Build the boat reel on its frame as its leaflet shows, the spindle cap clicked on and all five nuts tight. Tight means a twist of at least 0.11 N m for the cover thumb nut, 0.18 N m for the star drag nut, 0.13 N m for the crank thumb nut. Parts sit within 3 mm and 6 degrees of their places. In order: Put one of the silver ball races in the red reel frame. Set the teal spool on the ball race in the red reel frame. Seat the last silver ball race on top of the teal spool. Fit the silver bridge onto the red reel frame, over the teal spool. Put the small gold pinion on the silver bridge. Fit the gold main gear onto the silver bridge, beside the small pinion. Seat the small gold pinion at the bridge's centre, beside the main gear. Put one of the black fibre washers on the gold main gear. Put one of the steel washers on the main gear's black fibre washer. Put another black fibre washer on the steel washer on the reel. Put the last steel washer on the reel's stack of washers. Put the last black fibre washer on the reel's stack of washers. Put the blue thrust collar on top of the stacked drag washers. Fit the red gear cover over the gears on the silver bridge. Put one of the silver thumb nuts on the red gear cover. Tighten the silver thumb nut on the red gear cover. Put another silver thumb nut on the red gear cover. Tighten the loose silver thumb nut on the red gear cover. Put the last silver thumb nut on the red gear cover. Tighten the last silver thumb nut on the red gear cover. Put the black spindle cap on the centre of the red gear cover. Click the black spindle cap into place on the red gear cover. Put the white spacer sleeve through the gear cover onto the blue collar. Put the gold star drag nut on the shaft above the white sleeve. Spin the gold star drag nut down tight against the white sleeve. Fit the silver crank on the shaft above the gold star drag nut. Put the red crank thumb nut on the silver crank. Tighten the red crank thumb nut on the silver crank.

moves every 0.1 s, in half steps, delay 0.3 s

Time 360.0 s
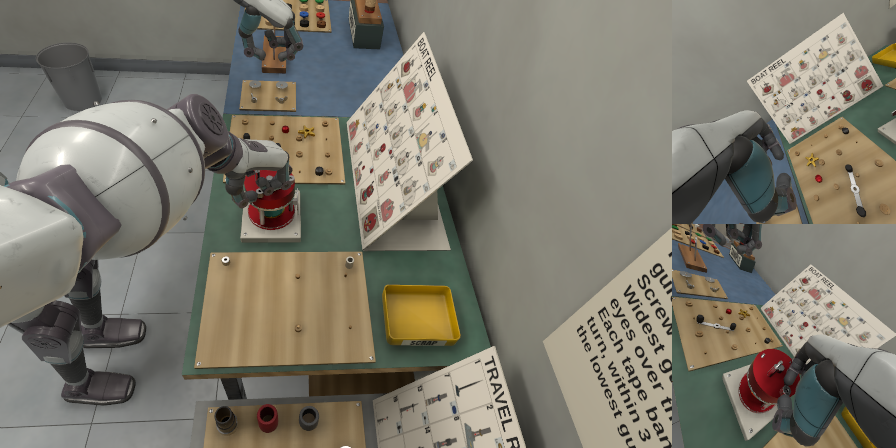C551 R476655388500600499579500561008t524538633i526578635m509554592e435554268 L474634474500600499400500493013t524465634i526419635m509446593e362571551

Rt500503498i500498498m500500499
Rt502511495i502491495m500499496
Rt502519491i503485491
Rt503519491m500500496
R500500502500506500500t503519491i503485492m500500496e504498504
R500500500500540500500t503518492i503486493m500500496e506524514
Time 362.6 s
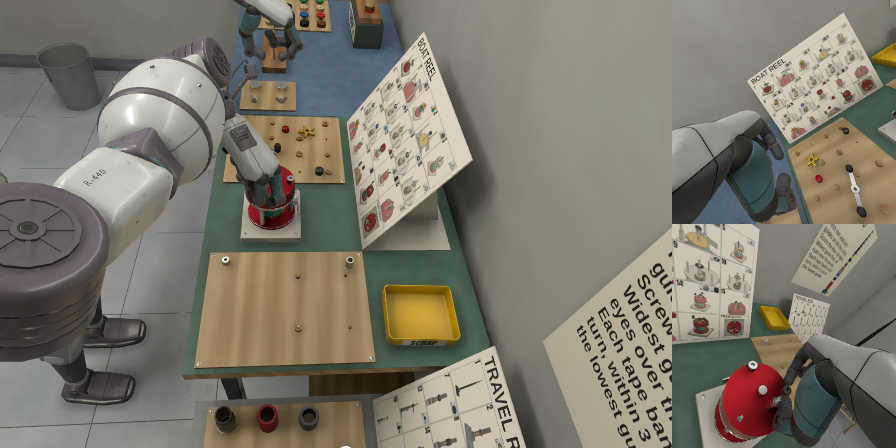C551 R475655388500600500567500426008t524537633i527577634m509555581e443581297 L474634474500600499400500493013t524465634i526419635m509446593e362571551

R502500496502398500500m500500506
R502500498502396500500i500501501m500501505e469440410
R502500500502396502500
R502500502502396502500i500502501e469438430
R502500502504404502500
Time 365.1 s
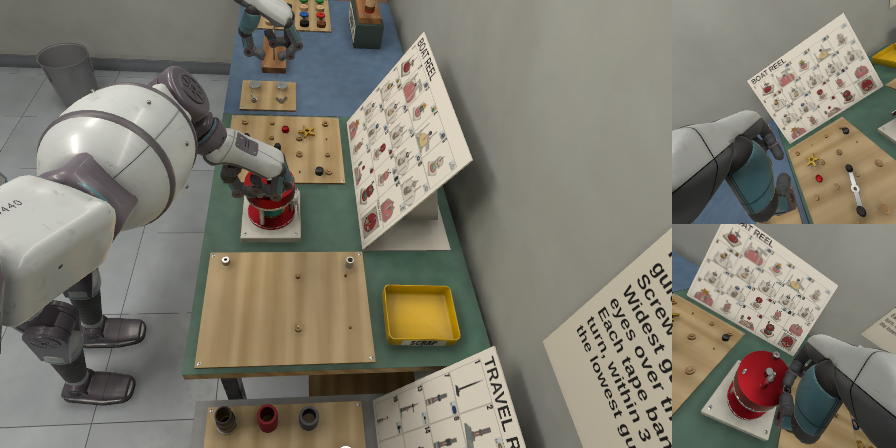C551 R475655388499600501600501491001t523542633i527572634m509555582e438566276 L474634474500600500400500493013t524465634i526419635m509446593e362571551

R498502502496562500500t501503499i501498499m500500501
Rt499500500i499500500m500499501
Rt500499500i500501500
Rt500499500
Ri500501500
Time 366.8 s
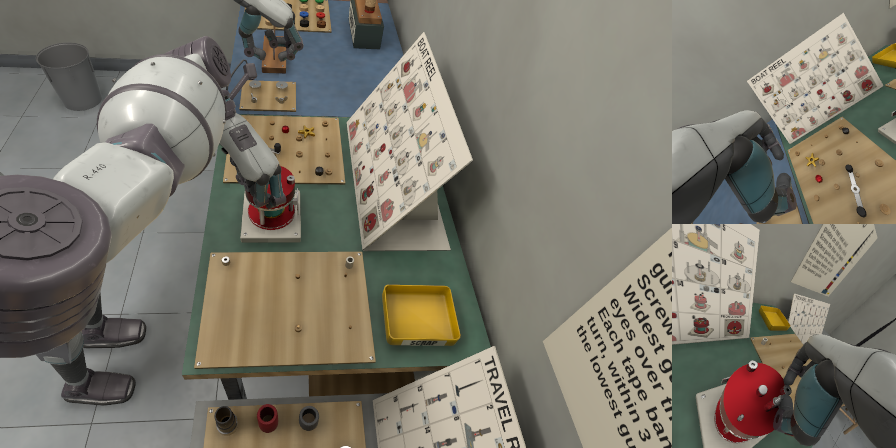C551 R475655388500600500567500426007t523539633i527577634m509554585e443579297 L474634474500600499400500493013t524465634i526419635m509446593e362571551

R506500498500402502500e483436418
R504500498502398500500
R504500498502398500500i499501501e469442412
R502500500502396500500
R502500502504396502500e471438430
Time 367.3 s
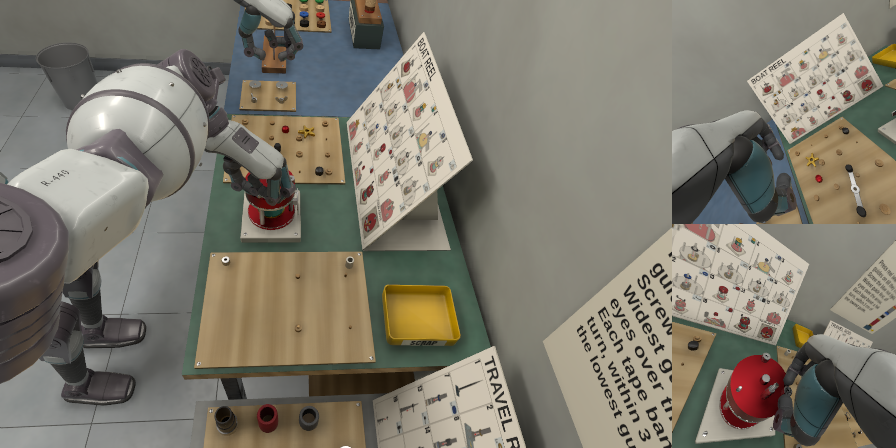C551 R476655388499600499596500473007t523538633i527577635m509554588e442570287 L474634474500600499400500493013t524465634i526419635m509446593e362571551

R502498500504404502500t501500500i500500501m500500505
R504498500504440500500i500496501
R504498500504478500500
R500500500t500502499i500499499
Rt501509497i501495497m500500498
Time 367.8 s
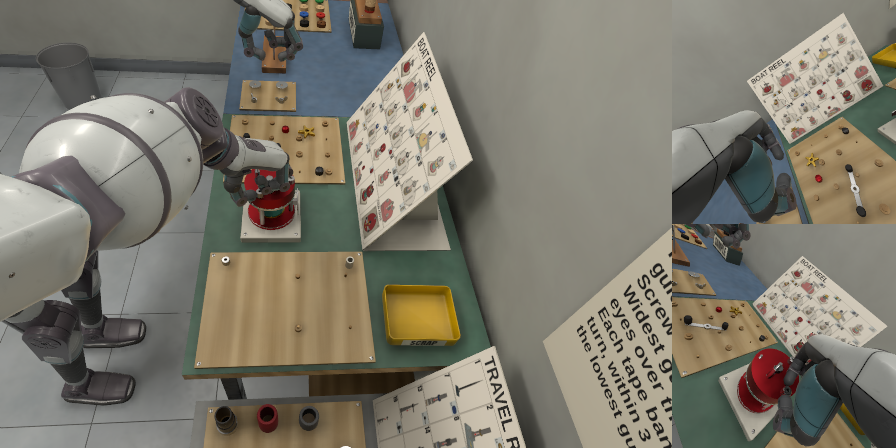C551 R476655388501600498582501558007t524538633i526577635m509554590e436554270 L474634474500600499400500493013t524465634i526419635m509446593e362571551

Rt502516493i503488493m500499496
Rt502521490i503483490
Rt502518491i502486492m500500496
R502500500500506500500t502519492i503485492m500500496
R500500500500540502500t502518492m500500496e504524514
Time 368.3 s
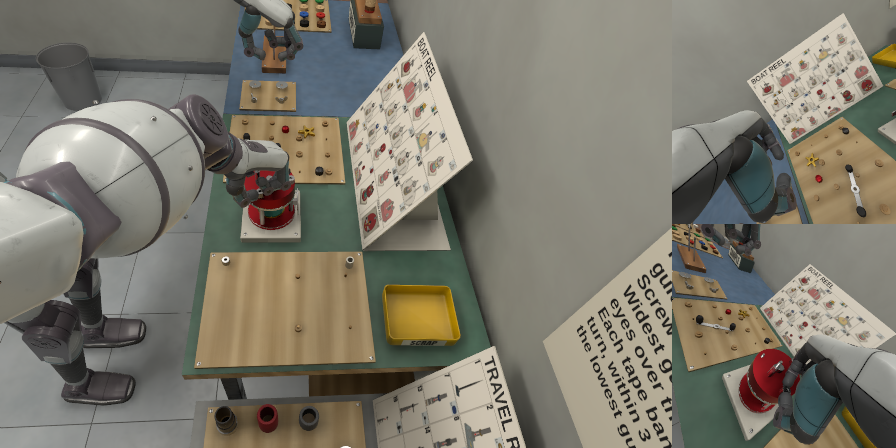C551 R476655388500600500579500561001t525542632i528572633m509554590e435553268 L474634474500600499400500493013t524465634i526419635m509446593e362571551

R500502500500578502500t502517493i503486493m500500496
R500502500500600500500t502515493i503487493m500500496e524560554
R498502500498604500500t502513494i502489494m500500496
R498504502498604500500t502511495i501491495m500500497e535556586
R498504502498604502500t502510496i501492496m500501497
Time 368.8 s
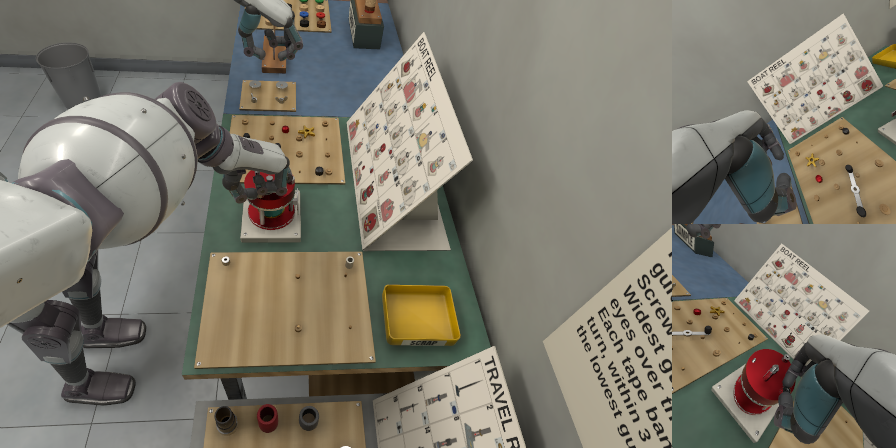C551 R476655388500600501596500528000t524543633i527572634m509554584e435558270 L474634474500600500400500493013t524465634i526419635m509446593e362571551

R498502502498604502500t501509496i501493497e525558592
R498504502496596502500t501507497i500495497m500501499
R500504502496560500500t501502499i500498499m500500501
R500504502496524500500t501500500i501500500m500499501
Rt500499500i500501500m500499501
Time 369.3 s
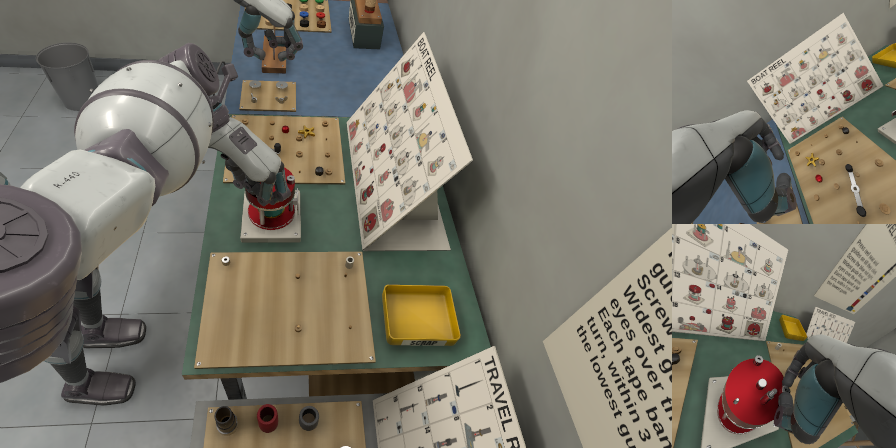C551 R475655388500600502579502439001t524542633i527572634m509555579e442574289 L474634474500600500400500493013t524465634i526419635m509446593e362571551

hold
Rt500499500i499501500
Rt501497500i500503500
Rt501497500i500503500
Rt501497500
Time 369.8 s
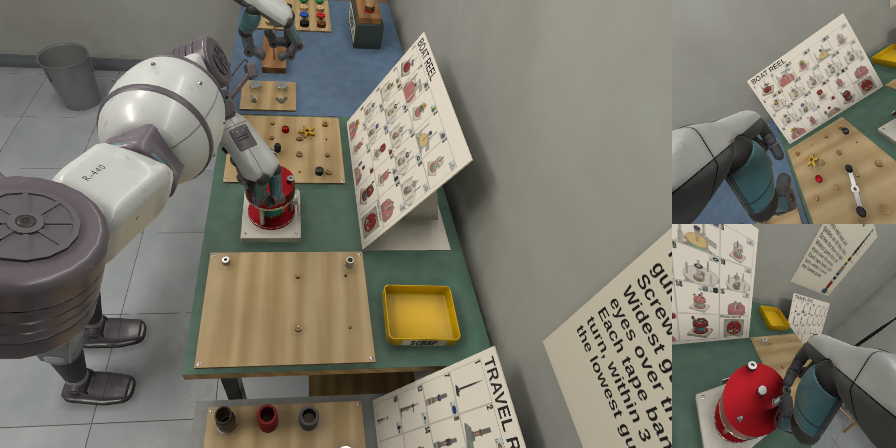C551 R475655388500600500567500425003t523540633i527574634m509554580e443579297 L474634474500600500400500493013t524465634i526419635m509446593e362571551

Rt500499500i499502500m500500504
R500500500500492500500i499502501m500500508
R502500500500458500500t500501500e500468468
R504500498500422500500m500500507
R504498496500402500500e483438416
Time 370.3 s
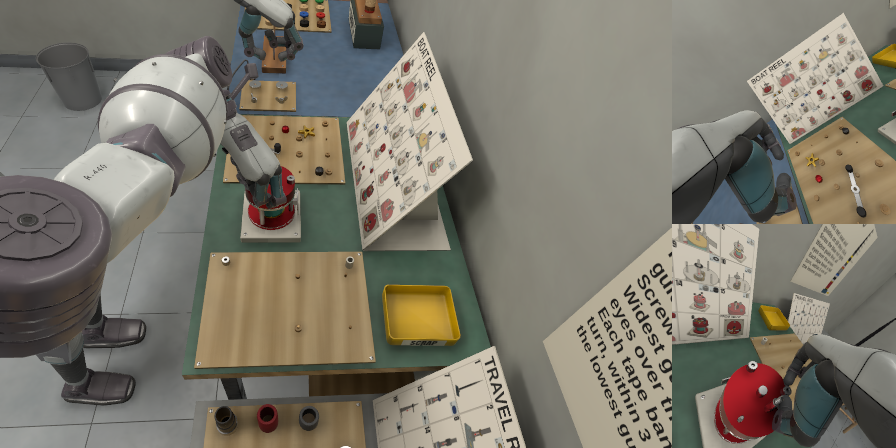C551 R475655388500600500567500426008t524537633i527577634m509554582e443579297 L474634474500600499400500493013t524465634i526419635m509446593e362571551

R502500498502396500500e475438410
R504500498502396500500i500501501
R504500500502398502500e465444418
R502500502504398502500e469438432
R502498502504404502500
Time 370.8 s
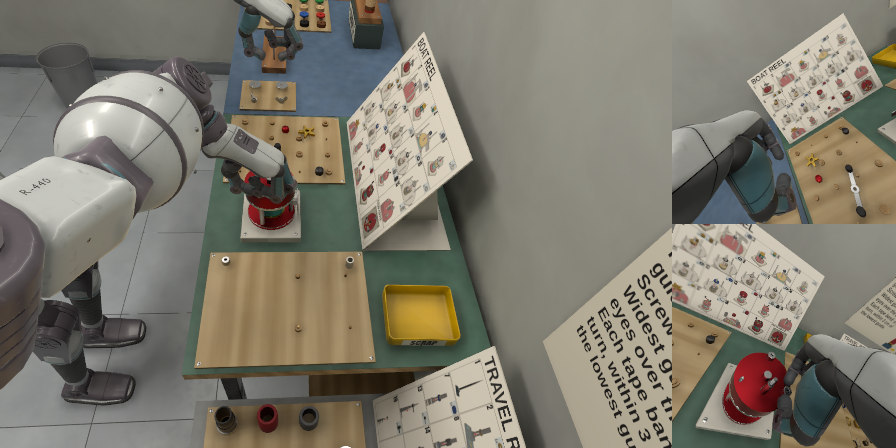C551 R476655388500600498600500492007t524538633i526578635m509554591e441567283 L474634474500600499400500493013t524465634i526419635m509446593e362571551

R502498500504438500500i500499501m499501502
Ri500496500
R500500500504496502500i500495500
Rt500502500i500498499
Rt501509497i501493496m500500498
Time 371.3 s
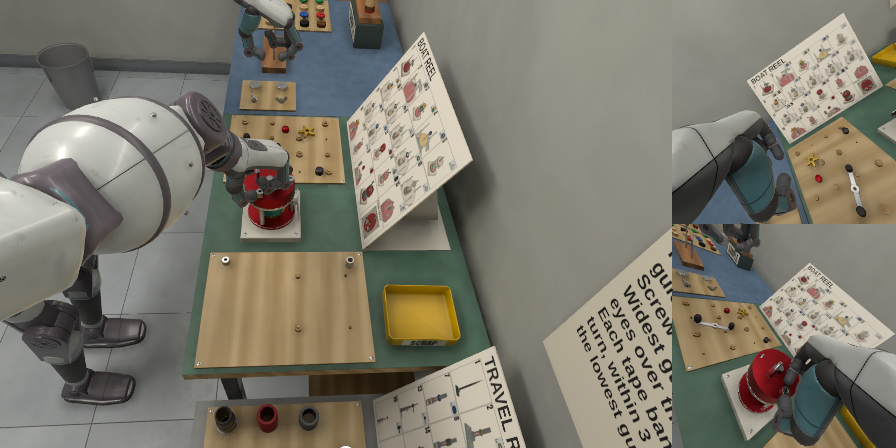C551 R476655388501600499579500561008t524538633i526578636m509554592e435553269 L474634474500600499400500493013t524465634i526419635m509446593e362571551

Rt502517494i503487493m501500496
Rt503521490i504483490
Ri503485492m500500496
R500502502500506500500i500484491m500500496
R496504504498540502500t501518491i496486492m500500496e508528516
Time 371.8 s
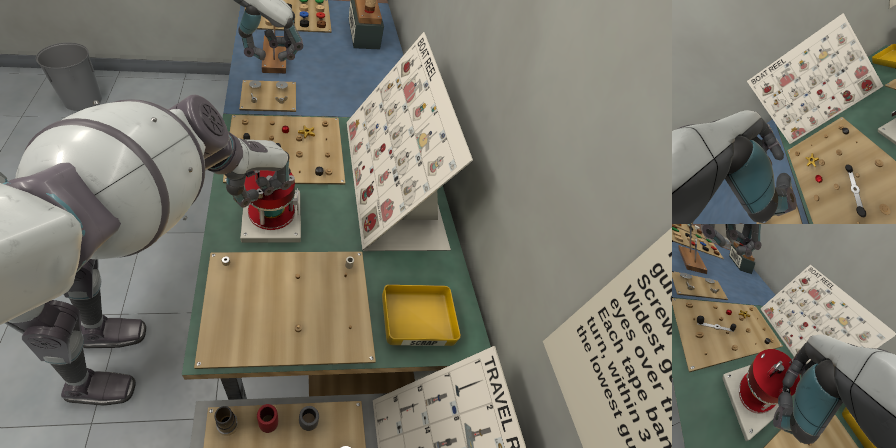C551 R476655388500600500579500561001t524541632i527572633m508555591e435553268 L474634474500600499400500493013t524465634i526419635m509446593e362571551

R496504502498578502500t502516492i497487493m500500496e516550536
R496504504498598500500t503514493i496489494m500500496
R498504500498602500500t503512495i502491496m500500496e531560572
R498504502498604500500t503510496i502492496m500500496
R498504502498604500500t502509496i501493496m500501497e531558594
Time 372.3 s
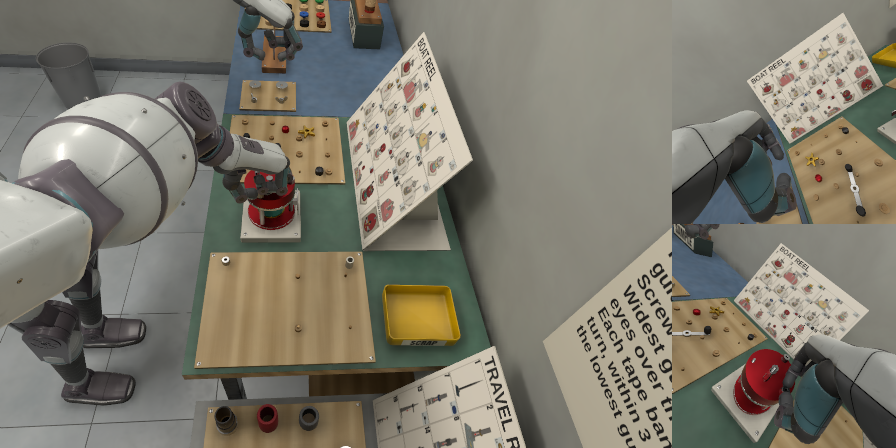C551 R476655388499600500596501528000t524543633i527572634m509555584e436558270 L474634474500600500400500493013t524465634i526419635m509446593e362571551

R498504504498604500500t502508497i501494497
R498504504496596500500t501506498i501495498e519558588
R500504504496562502500t501502499i501498499
R502504502t501500500i501500500m500499501
Rt501499500i500501500
